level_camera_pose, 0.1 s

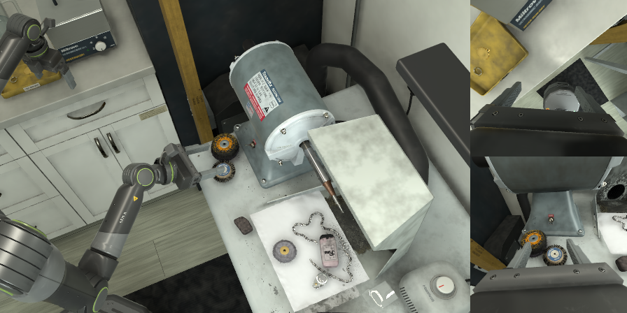R -184 1176 703, 77 44 45, 50 1 -86, 72. L -654 1157 993, 0 100 0, 92 0 -40, 110. Camera 2151, -9 85 51, 99 10 0
R454794426577544545550501414072 L337789498500600500592500460110

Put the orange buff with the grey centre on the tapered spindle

R449793433573542553558500419072 L336789498
